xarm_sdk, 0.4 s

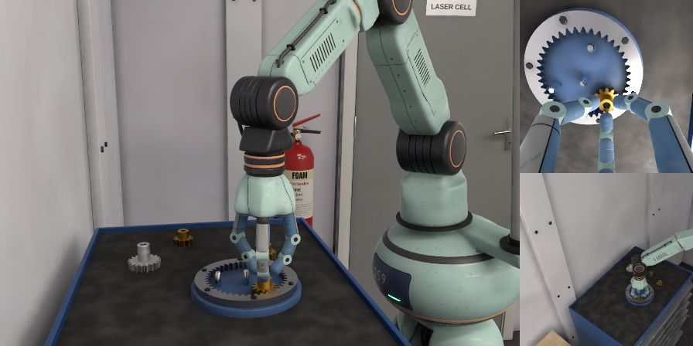R 458 241 54, -1 -1 -100, -60 80 0, 19, tips 0 -18 146, 16 9 146, -14 8 147. Base. Camera 709 926 364, -33 -92 -22, -94 33 0
arm.set_servo_cartesian([458.3, 240.7, 54.3, -180.0, -0.5, -143.4])
arm.set_gripper_position(116)
arm.move_thumb(0.0, -18.0, 146.2)
arm.move_index(15.9, 9.1, 146.0)
arm.move_middle(-14.5, 8.2, 146.7)
base.move(0.0, 0.0, 0.0)

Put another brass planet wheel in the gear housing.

arm.set_servo_cartesian([428.5, 159.9, 71.2, -180.4, -0.5, -133.8])
arm.set_gripper_position(235)
arm.move_thumb(0.0, -27.3, 146.1)
arm.move_index(23.5, 13.3, 145.9)
arm.move_middle(-24.4, 14.1, 146.6)
